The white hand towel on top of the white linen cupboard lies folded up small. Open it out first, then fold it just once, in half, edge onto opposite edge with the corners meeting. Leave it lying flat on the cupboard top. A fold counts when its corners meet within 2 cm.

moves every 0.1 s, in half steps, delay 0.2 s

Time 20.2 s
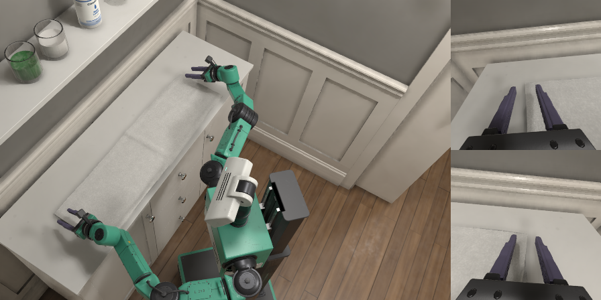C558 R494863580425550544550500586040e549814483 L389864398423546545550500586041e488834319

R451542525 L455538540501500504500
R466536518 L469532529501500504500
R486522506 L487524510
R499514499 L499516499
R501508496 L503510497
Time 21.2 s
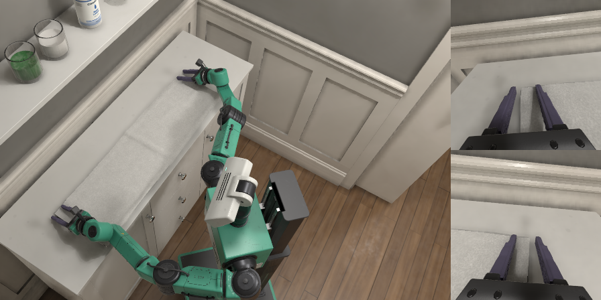C558 R484874585425550543550500586040e539825488 L379874406422543546551500586041e489841338

hold
hold
hold
R506496500 L500494494
R511478497 L506476491500498500500
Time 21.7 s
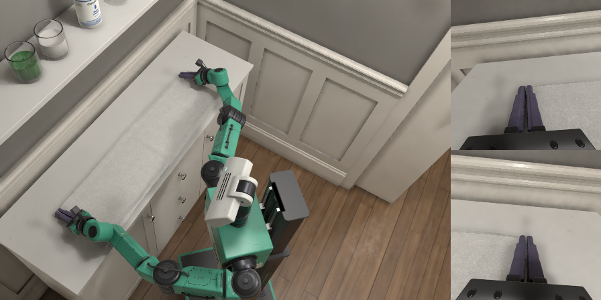C558 R484874585425550543550501587004e539825488 L380874406422543546551500586004e489841338

R515456493 L511458489
R521442490 L517444486
R521444490 L517446486
R514464494 L510464490
hold
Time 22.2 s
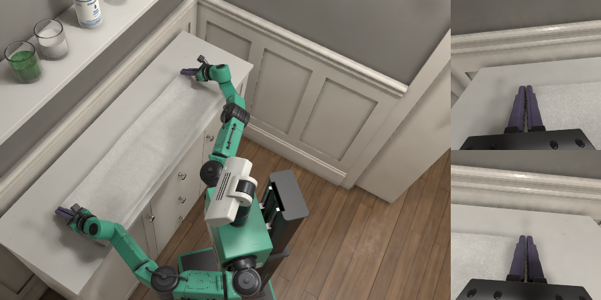C558 R487864583425550543550501586004e543817486 L382865404422543546550500586004e487835331

hold
hold
R504496499
hold
R507494498501500499500 L501494493
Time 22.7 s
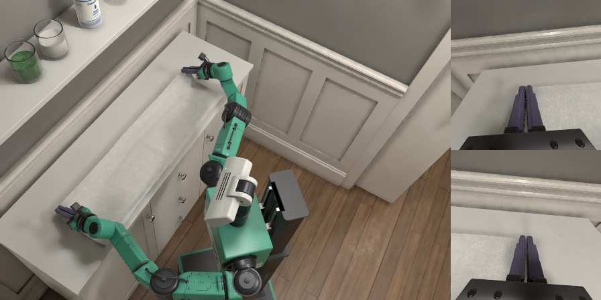C558 R487863583425550543550501587004e543817486 L383863405422543546551500586004e487834330

R524470493501500487500 L515468484496498493500
R545438479498502473500 L535436473490498482500
R560416469498502467500 L553420462485500475500
R566414464498502467500 L563420458485500475500
R570426462500504469500 L570428456484500476500
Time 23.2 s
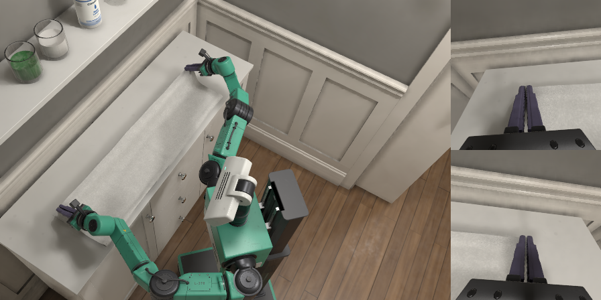C558 R494853580434562543550493586004e544803481 L389853401427553543550499586004e488821324

R574436461498504470500e487428456 L573436456486500478500
R573448462497502475500e451430461 L570446456487500482500
R566456466498502479500e422440469 L562456459488500483500
R563460469501504479500e416456474 L557462461490500485500
R574468463501504476500e418468476 L569470455488498483500
